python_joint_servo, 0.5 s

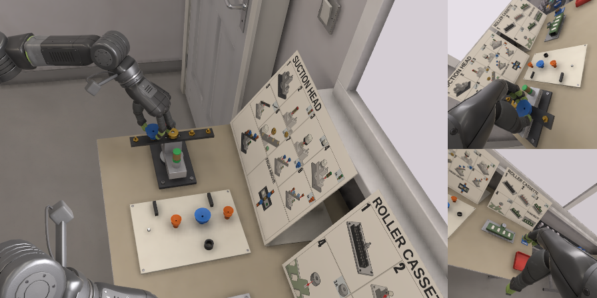R joints 122 29 -55 89 -107 115 -129, 526 -150 292, 0 0 -100, 100 0 0, 96, tips 15 -12 123, 21 106 124, 4 106 125, -13 107 122, -28 104 102. L joints 143 74 -112 93 107 -67 -12, 536 403 131, 6 1 -100, -88 48 -5, 26, tips 15 -26 124, 24 -67 125, 6 -66 125, -10 -43 56, -22 -42 51. Torso joints 152. Base. Camera 567 -392 954, 13 66 -74, 99 -7 11
right.servo_j([2.122, 0.514, -0.958, 1.559, -1.870, 2.009, -2.247])
right.gripper.move(0.096)
right.move_thumb(0.015, -0.012, 0.123)
right.move_index(0.021, 0.106, 0.124)
right.move_middle(0.004, 0.106, 0.125)
right.move_ring(-0.013, 0.107, 0.122)
right.move_little(-0.028, 0.104, 0.102)
left.servo_j([2.496, 1.293, -1.962, 1.615, 1.867, -1.171, -0.207])
left.gripper.move(0.026)
left.move_thumb(0.015, -0.026, 0.124)
left.move_index(0.024, -0.067, 0.125)
left.move_middle(0.006, -0.066, 0.125)
left.move_ring(-0.010, -0.043, 0.056)
left.move_little(-0.022, -0.042, 0.051)
torso.move(0.152)
base.move(0.000, 0.000, 0.000)

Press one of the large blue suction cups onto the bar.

right.servo_j([2.123, 0.514, -0.958, 1.560, -1.869, 2.010, -2.246])
left.servo_j([2.495, 1.298, -1.959, 1.618, 1.865, -1.172, -0.208])
left.gripper.move(0.031)
left.move_thumb(0.015, -0.023, 0.124)
left.move_index(0.024, -0.070, 0.126)
left.move_middle(0.006, -0.069, 0.125)
left.move_ring(-0.011, -0.042, 0.056)
